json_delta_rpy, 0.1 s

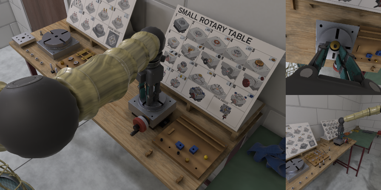R 696 -536 977, 0 0 -100, -22 -98 0, 30. Base. Camera 181 -946 1650, 53 45 -71, 65 -76 0

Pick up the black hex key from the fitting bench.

{"arm": {"position": {"x": 0.2, "y": 0.3, "z": 2.1}, "rotation": {"roll": 0.0, "pitch": 0.0, "yaw": -0.7}, "grip": 0.11}}
